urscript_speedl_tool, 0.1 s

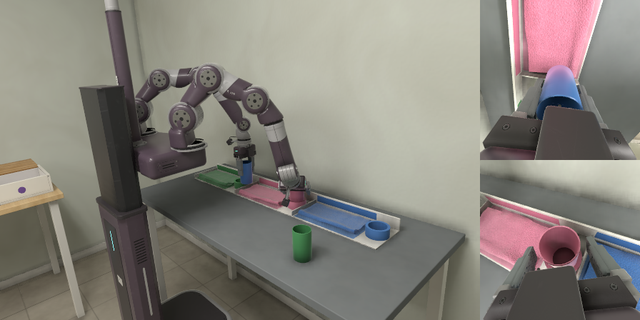R 194 516 1258, 25 62 74, 95 -2 -30, 88. L -6 485 1459, 0 100 0, -77 0 -64, 57. Base. Camera 593, -2 28 96, 100 7 0

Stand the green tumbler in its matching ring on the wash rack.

speedl(in_tool([0.003, -0.001, -0.019, 0.00, 0.00, 0.00]), a=5) # right
rq_move(17) # right
speedl(in_tool([0.000, 0.000, 0.000, 0.00, 0.00, 0.00]), a=5) # left
rq_move(126) # left
set_base([0.000, 0.000, 0.00])
